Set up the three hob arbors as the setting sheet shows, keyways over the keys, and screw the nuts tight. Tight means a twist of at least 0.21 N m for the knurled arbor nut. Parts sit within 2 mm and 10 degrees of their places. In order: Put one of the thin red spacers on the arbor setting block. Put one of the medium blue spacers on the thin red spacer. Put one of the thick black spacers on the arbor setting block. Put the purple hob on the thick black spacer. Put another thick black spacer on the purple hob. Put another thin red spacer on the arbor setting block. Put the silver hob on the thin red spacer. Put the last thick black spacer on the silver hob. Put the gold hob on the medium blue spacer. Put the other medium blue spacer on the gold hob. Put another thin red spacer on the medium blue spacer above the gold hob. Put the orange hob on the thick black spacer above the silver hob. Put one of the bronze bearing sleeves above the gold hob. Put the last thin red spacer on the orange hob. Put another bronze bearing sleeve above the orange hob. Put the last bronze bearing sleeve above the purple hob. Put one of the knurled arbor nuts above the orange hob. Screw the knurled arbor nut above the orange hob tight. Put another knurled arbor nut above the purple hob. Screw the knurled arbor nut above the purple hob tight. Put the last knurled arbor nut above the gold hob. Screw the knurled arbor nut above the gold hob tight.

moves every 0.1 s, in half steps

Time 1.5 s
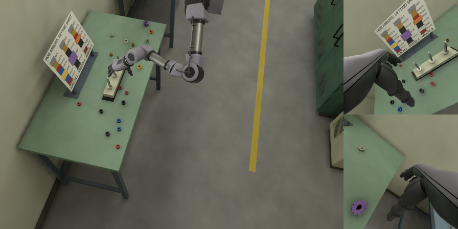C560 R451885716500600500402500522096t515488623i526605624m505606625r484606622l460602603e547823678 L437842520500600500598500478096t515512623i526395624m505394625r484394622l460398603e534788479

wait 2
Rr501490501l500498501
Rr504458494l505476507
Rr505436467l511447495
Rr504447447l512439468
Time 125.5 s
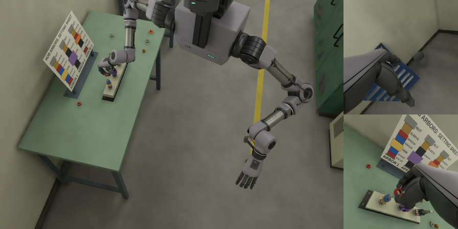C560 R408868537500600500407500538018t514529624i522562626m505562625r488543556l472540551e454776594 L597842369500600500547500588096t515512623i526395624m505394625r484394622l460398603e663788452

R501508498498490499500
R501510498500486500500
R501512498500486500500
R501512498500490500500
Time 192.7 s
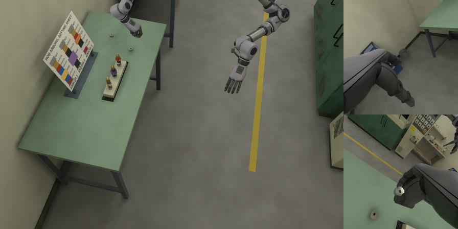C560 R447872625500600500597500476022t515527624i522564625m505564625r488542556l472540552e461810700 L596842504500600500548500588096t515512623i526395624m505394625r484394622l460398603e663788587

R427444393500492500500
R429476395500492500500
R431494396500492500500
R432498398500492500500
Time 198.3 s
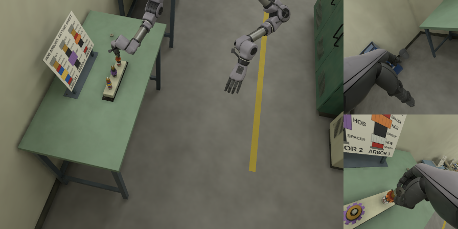C560 R419876586500600500452500588025t514524624i522565625m505565625r488543556l472540550e482817627 L596842504500600500548500588096t515512623i526395624m505394625r484394622l460398603e663788587

Rt500499500i500501500m500501500
R500500500t500498500i500503500m500503500
Rt500494500i501507500m500508500r500499503l500499503
R501500498500488500500t501495500m500507500r500499505l500499504
R501500498500462500500t501498500r500499505l500499504
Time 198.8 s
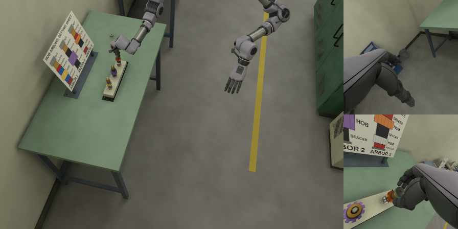C560 R419876585500600500447500585037t515519624i523571625m505572625r488542560l473539553e482817627 L596842504500600500548500588096t515512623i526395624m505394625r484394622l460398603e663788587

R503500499500430500500r500499505l500499505
R504502501500402500500i500501500r500499505l500499504
R503502499499384502500t500501500r500498504l500499504
R502502501499374502500
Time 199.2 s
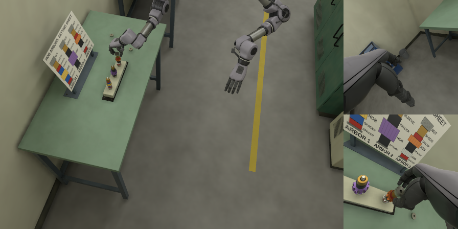C560 R420877585501600500404501529037t515520624i523572625m505573625r489540565l473538558e491823641 L596842504500600500548500588096t515512623i526395624m505394625r484394622l460398603e663788587

R500500500499372502500
R500500500498376499500
R500498500498374499500
R499498502497374501500
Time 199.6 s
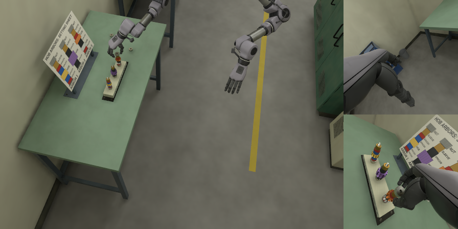C560 R420877585500600501418501443037t515521624i523573625m505573625r489540566l473538559e491826661 L596842504500600500548500588096t515512623i526395624m505394625r484394622l460398603e663788587

R499498502496372501500
R500500500498374499500
R500498500499376497500
R501498498499376496500
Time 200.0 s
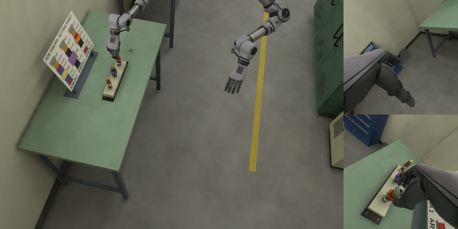C560 R420877586499600501492501400037t515521624i523573625m505573625r489540566l473538559e472823672 L596842504500600500548500588096t515512623i526395624m505394625r484394622l460398603e663788587

R500498500499376496500
R500498500499372497500
R500496500499374497500
R500498500499376496500
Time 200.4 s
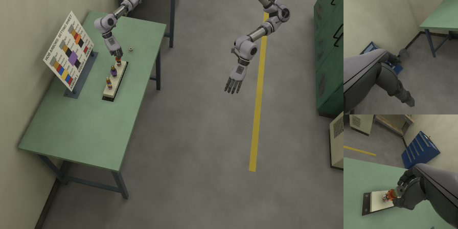C560 R420877586498600500573501432037t515521624i523573625m505573625r489540566l473538559e456816660 L596842504500600500548500588096t515512623i526395624m505394625r484394622l460398603e663788587

R501498498501386496500t500503500i500499500m500497500
R501496498501404496500t500507500i500495500m500494500
R503496499503434497500t500510500i499492500m500491500
R502498501503466499500t500505500i499490500m500495500
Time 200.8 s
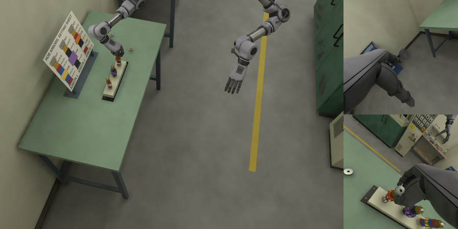C560 R420877586500600499599500485025t515527625i522567625m505566625r489540566l473538559e453810638 L596842504500600500548500588096t515512623i526395624m505394625r484394622l460398603e663788587

Rt500499500i500497500m500495500
Rt500503499i500501500m500499500
R500500500502512501500t501511497i500499499m500497498r500501499l500500499
R500500500500534500500t501517496i500495499m500495498r500500497l500500497
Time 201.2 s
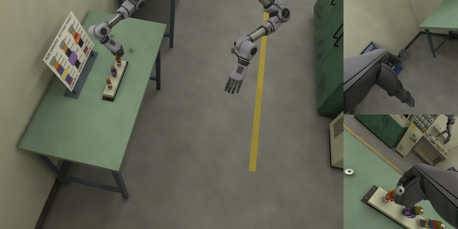C560 R420877586499600500598501481024t515527624i522567625m505565625r489540565l473538559e453810638 L596842504500600500548500588096t515512623i526395624m505394625r484394622l460398603e663788587

R500500500500562500500t501512497i500496499m500496498
R502500501500590500500t501512497i500495499r500500497
R502500501498606499500t502513497m500494498r500500497l500500498
R502500501498610499500t502514496i500494498l500500498
